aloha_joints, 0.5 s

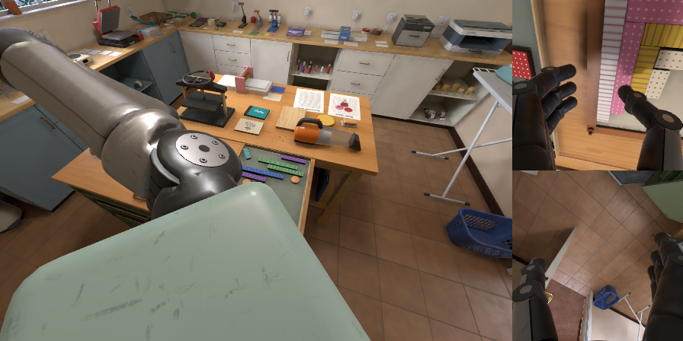R joints -3 135 20 123 -72 44 50, 390 -358 443, 0 0 -100, 0 100 0, 126, tips 0 -75 145, 23 74 147, 0 74 147, -23 74 147. L joints 63 128 -117 109 -36 8 26, 68 612 73, 10 -9 -99, -74 66 -13, 51, tips 0 35 145, 23 -34 146, 0 -34 147, -23 -34 147. Torso joints 865. Base. Head 64 52. Camera 84 67 726, 27 55 -79, 90 -44 0
[1.094, 2.239, -2.035, 1.908, -0.627, 0.147, 0.461, 0.41, 0.000, 0.035, 0.145, 0.023, -0.034, 0.146, 0.000, -0.034, 0.147, -0.023, -0.034, 0.147, -0.053, 2.353, 0.353, 2.149, -1.259, 0.770, 0.873, 1.00, 0.000, -0.075, 0.145, 0.023, 0.074, 0.147, 0.000, 0.074, 0.147, -0.023, 0.074, 0.147, 0.865, 0.000, 0.000, 0.000, 1.113, 0.906]

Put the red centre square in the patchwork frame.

[1.120, 2.022, -1.927, 2.134, -0.773, -0.173, 0.794, 0.46, 0.000, 0.039, 0.145, 0.023, -0.038, 0.146, 0.000, -0.038, 0.147, -0.023, -0.038, 0.147, -0.054, 2.352, 0.353, 2.150, -1.258, 0.769, 0.874, 1.00, 0.000, -0.075, 0.145, 0.023, 0.074, 0.147, 0.000, 0.074, 0.147, -0.023, 0.074, 0.147, 0.866, 0.000, 0.000, 0.000, 1.112, 0.906]
